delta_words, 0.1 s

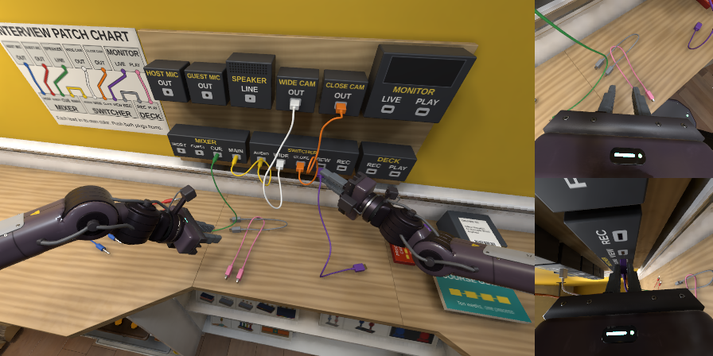R 152 421 440, -65 0 76, 0 100 0, 11. L -143 525 331, 49 79 38, 61 0 -80, 30. Base. Head -2 44. Camera 656, 0 70 72, 100 0 0

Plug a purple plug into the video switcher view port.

R away 3 ccw 1 close 11 L right 0 B500500500
